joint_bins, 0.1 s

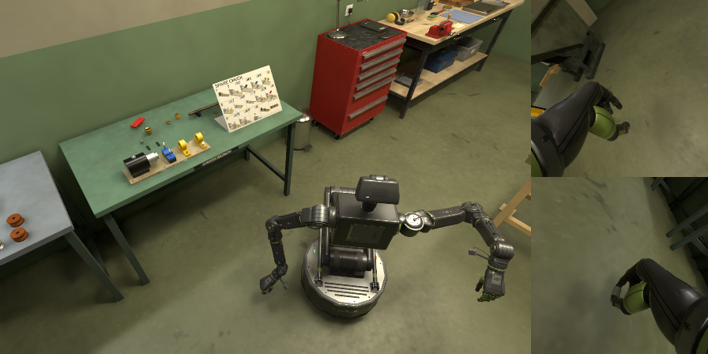R joints -24 48 -38 79 -22 -47 132, 165 -472 107, 0 0 -100, 50 -87 0, 7, tips 15 32 124, 15 62 125, 7 45 63, -10 42 56, -22 42 51. L joints 80 110 -59 115 104 -71 -2, 326 471 691, 1 0 -100, -99 17 -1, 17, tips 15 -24 124, 15 -69 126, 7 -44 74, -10 -41 66, -21 -39 59. Torso joints 6. Base. Camera 996 -384 1980, -70 -8 -71, -12 99 0

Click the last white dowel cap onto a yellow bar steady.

132 129 126 131 133 125 124 0 128 128 128 128 128 128 128 128 128 128 128 128 128 128 128 128 128 128 128 128 128 128 46 128 128 128 128 128 128 128 128 128 128 128 128 128 128 128 128 128 128 128
